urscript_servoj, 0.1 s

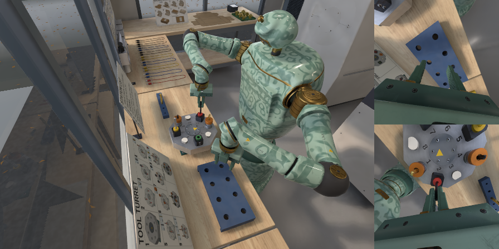R joints 116 27 -99 117 132 -99 49, 405 -71 984, 0 0 -100, 94 -35 0, 7. L joints 97 64 -82 121 130 -116 -39, 431 286 959, 1 0 -100, -71 70 -1, 52. Torso joints 270. Base. Camera 674 628 1621, -18 -66 -73, -96 29 -3
servoj([2.0269, 0.4689, -1.7203, 2.0355, 2.3117, -1.7290, 0.8506]) # right
rq_move(239) # right
servoj([1.6939, 1.1192, -1.4341, 2.1072, 2.2634, -2.0270, -0.6872]) # left
rq_move(135) # left
set_torso([0.270])
set_base([0.000, 0.000, 0.0000])

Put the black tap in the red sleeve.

servoj([2.0073, 0.4655, -1.7272, 2.0368, 2.2815, -1.7169, 0.8515]) # right
rq_move(255) # right
set_base([0.000, 0.000, 0.0002])
